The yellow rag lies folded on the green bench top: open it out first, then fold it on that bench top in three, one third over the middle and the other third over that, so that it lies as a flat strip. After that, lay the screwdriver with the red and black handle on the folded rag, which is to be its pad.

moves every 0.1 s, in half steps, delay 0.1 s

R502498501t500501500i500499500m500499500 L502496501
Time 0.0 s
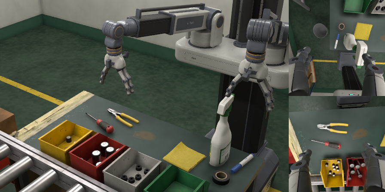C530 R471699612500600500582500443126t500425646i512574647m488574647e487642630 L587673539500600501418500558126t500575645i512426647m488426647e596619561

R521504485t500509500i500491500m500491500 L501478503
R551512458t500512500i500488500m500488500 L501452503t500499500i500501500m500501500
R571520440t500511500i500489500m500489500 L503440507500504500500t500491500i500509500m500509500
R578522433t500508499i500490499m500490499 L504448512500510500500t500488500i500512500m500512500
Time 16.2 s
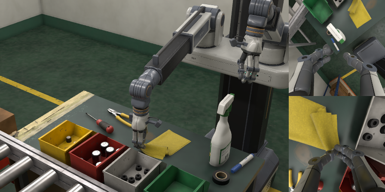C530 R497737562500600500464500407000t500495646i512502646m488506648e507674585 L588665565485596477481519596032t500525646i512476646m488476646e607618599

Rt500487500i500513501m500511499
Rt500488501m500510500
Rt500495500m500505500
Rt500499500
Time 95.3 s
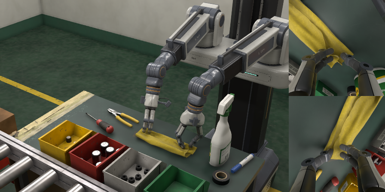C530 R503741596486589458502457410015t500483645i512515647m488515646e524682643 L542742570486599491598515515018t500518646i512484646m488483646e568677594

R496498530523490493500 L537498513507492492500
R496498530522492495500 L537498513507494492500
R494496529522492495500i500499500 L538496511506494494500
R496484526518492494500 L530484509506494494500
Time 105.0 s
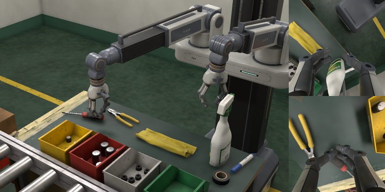C530 R451732612500600500421500439000t500491645i512508646m488508646e470671629 L566706590494600504598505518026t500522645i512479646m488479646e586648606

R459466541500480500500i500519500m500518500
R467484532500472500500
R478496524502466501500
R484502518502464501500
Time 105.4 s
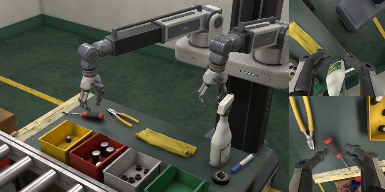C530 R444726619500600499432500427041t500470645i512529646m488528647e463665635 L566706590494600504598505518026t500522645i512479646m488479646e586648606

R486502515500464500500
R486504515500466500500
R486504515500466500500
R486504515500464500500
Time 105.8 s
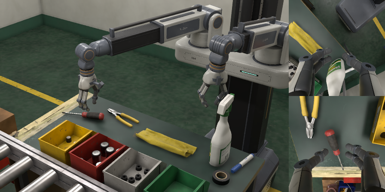C530 R440728622500600500452500412043t500470645i512530647m488529647e460666637 L566706590494600504598505518026t500522645i512479646m488479646e586648606

R486502515500464500500
R486504515500464500500
R490502513499470502500
R496500507
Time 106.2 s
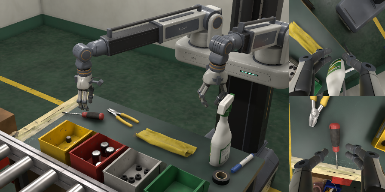C530 R437729625501600500476500403043t500470645i512530647m488529647e457667640 L566706590494600504598505518026t500522645i512479646m488479646e586648606

hold
hold
R501528505500500500500
R502556508500498500500
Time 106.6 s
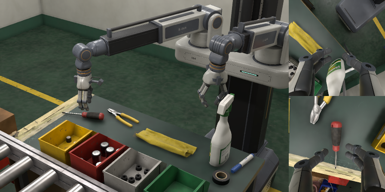C530 R437729625500600499480499402043t500469645i512530647m488529647e457667641 L566706590494600504598505518026t500522645i512479646m488479646e586648606

R502558508
R501540505
R501530503
R502526501
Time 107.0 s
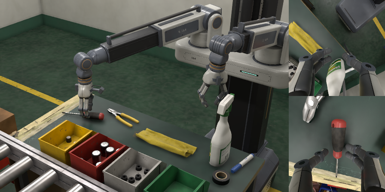C530 R437741627500600500481500402043t500469645i512530647m488529647e457676642 L566706590494600504598505518026t500522645i512479646m488479646e586648606

R502516501
hold
hold
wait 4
R502494501
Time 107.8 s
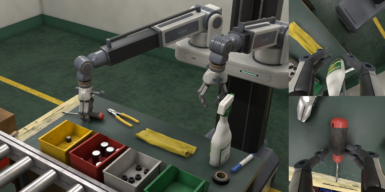C530 R437744627500600500481500402043t500469645i512530647m488529647e457680642 L566706590494600504598505518026t500522645i512479646m488479646e586648606

hold
hold
hold
Rt500505500i500495500m500495500
hold
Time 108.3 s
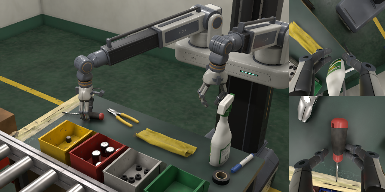C530 R437744627500600500481500402043t500470645i512530647m488529647e457679642 L566706590494600504598505518026t500522645i512479646m488479646e586648606

Rt500505500m500495500
Rt500505500i500495500m500495500
Rt500505500i500495500m500495500
Rt500505500i500495500m500495500
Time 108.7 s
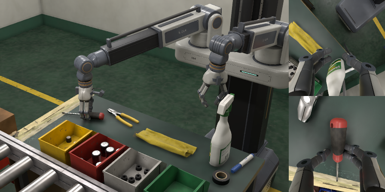C530 R437744627500600500481500402031t500476645i512524647m488523647e457679642 L566706590494600504598505518026t500522645i512479646m488479646e586648606

Rt500505500i500495500m500495500
Rt500505500i500495500m500495500
Rt500503499i500498499m500497499
Rt500511496i500492497m500492497
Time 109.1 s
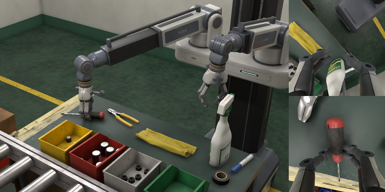C530 R437743627500600500481500402024t500479646i512521647m488519647e457679642 L566706590494600504598505518026t500522645i512479646m488479646e586648606

Rt500519492i500486495m500486495
Rt500521490i500484494m500484494
Rt500521491i500484494m500484494
Ri500483494m500484494
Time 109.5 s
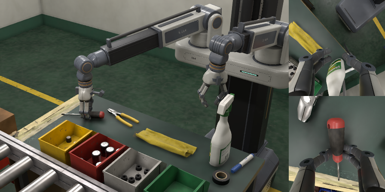C530 R437744627500600500481500402020t500482645i512520646m488518646e457679642 L566706590494600504598505518026t500522645i512479646m488479646e586648606

hold
hold
R504480498
R508464495
R510454495
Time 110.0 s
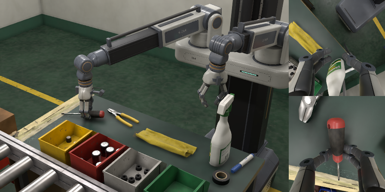C530 R437742626500600500481500402020t500482645i512520646m488518646e457679642 L566706590494600504598505518026t500522645i512479646m488479646e586648606

R509456496
R507470497
hold
R502496501
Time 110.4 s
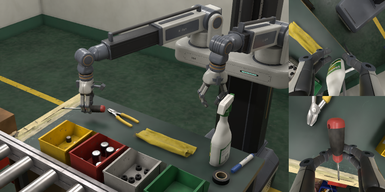C530 R439735626500600500481500402020t500482645i512520646m488518646e459672641 L566706590494600504598505518026t500522645i512479646m488479646e586648606

hold
R505494499
R530482485
R558470470
R576470459500502500500
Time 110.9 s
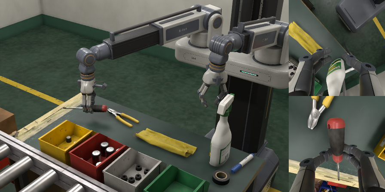C530 R442733624500600500481500402020t500482645i512520646m488518646e461671640 L566706590495600504598505518026t500522645i512479646m488479646e586648606

R580478457500506500500
R584486453500510500500
R591492450500514500500
R595494447500514500500
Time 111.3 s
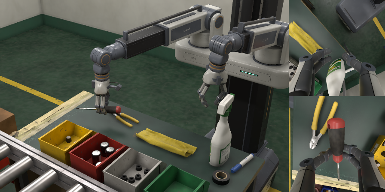C530 R459729614500600500476500403020t500482645i512520646m488518646e475667633 L566706590494600504598505518026t500522645i512479646m488479646e585648606

R596496448500514500500
R594496449501516498500
R594496449499516497500
R594496449498514499500
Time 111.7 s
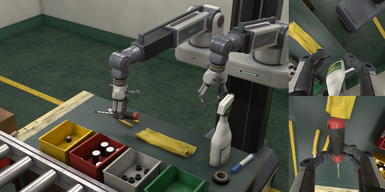C530 R478729604500600501465500406020t500482645i512520646m488518646e492667624 L566706590494600504598505518026t500522645i512479646m488479646e585648606

R595496447500514500500
R595496447500516500500
R595496447498516499500
R594496449498514499500
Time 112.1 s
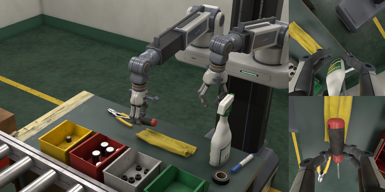C530 R498729593500600500455500411020t500482645i512520646m488518646e508667615 L566706590494600504598505518026t500522645i512479646m488479646e585648606

R593498451500514500500
R586504454500512500500
R580510457498510499500
R567526463
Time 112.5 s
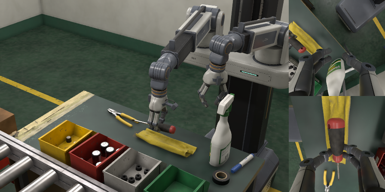C530 R516730583500600500447500415020t500482645i512520646m488518646e524667607 L566706590494600504598505518026t500522645i512479646m488479646e585648606

R557538471
R540540480500500500500
R524534487
R510526495
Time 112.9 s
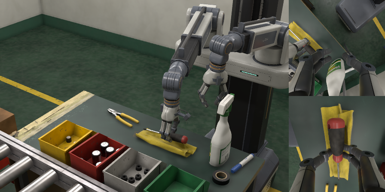C530 R527738577500600500446500416020t500482645i512520646m488518646e533673601 L566706590494600504598505518026t500522645i512479646m488479646e586648606

R504522500
R501512503
hold
hold
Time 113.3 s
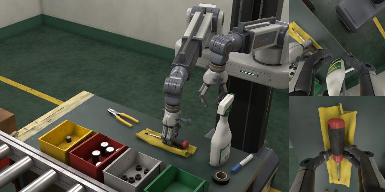C530 R528742576500600500446500416020t500482645i512520646m488518646e535678600 L566706590494600504598505518026t500522645i512479646m488479646e586648606

hold
Rt500517493i500486496m500486495
Rt500506497i500495498m500496498
Rt500493500i500505500m500506500
R502498501t500489500i500509500m500510500
Rt500489501i500509501m500511501
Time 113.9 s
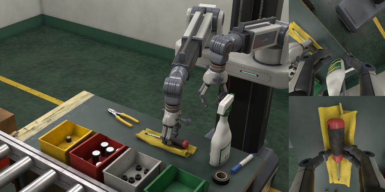C530 R527742576500600500446500416025t500479645i512522646m488521646e534678601 L566706590494600504598505518026t500522645i512479646m488479646e586648606

Rm500507501
Rt500497500i500502500m500503500
hold
Rt500501500m500499500
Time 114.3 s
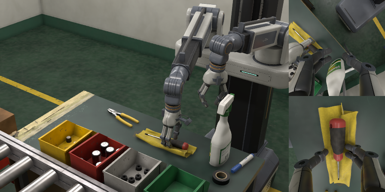C530 R528742576500600500446500416042t500470645i512529647m488529647e535678600 L566706590494600504598505518026t500522645i512479646m488479646e586648606

hold
hold
R499472502
R499446502
R494432506
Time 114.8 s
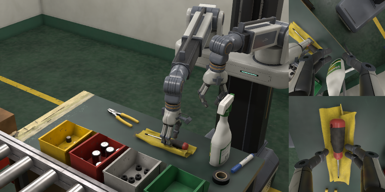C530 R527739576500600500446500416040t500471645i512528646m488528647e534676601 L566706590494600504598505518026t500522645i512479646m488479646e586648606

R488432512
R473428521
R458422531
R448420539
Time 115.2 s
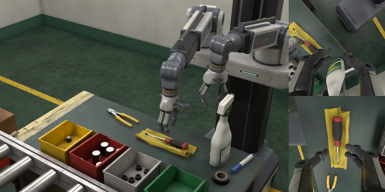C530 R523725579500600500446500416040t500471645i512528646m488528647e532665603 L566706590494600504598505518026t500522645i512479646m488479646e586648606

R445420541
R445420541
R448426539
R466452526
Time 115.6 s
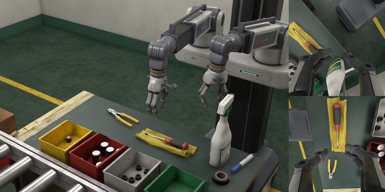C530 R512708587500600500446500416040t500471645i512528646m488528647e523651610 L566706590494600504598505518026t500522645i512479646m488479646e586648606

R487480511
hold
hold
hold
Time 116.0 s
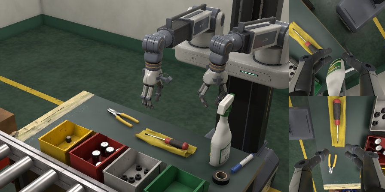C530 R509704589500600500446500416040t500471645i512528646m488528647e519647612 L566706590494600504598505518026t500522645i512479646m488479646e586648606

hold
hold
hold
hold
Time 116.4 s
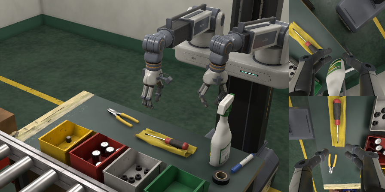C530 R509704589500600500446500416040t500471645i512528646m488528647e519647612 L566706590494600504598505518026t500522645i512479646m488479646e585648606

hold
hold
hold
hold
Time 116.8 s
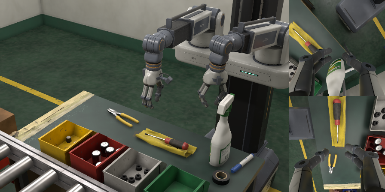C530 R509704589500600500446500416040t500471645i512528646m488528647e519647612 L566706590494600504598505518026t500522645i512479646m488479646e585648606

done
